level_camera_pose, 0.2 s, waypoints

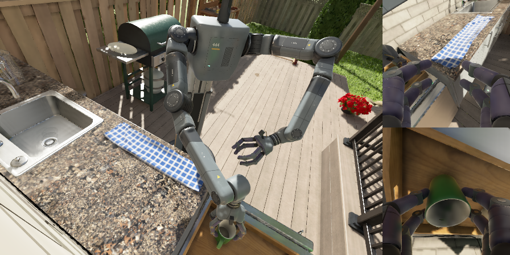R 274 848 246, 7 96 -28, 98 -12 -16, 62, tips 22 -42 176, 22 40 176, -22 41 175, -22 -39 176. L 352 710 566, -85 47 -22, -13 23 97, 60, tips 22 40 176, 22 -39 176, -22 -40 176, -22 39 176. Camera 864, 10 69 71, 99 -14 0
R569712312507596472598488484062t500500500i500500500m500500500r500500500 L588678392415547478487523597060t500500500i500500500m500500500r500500500

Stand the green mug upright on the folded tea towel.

R569712312507596472598488484047t500516497i500477494m500476495r500523494
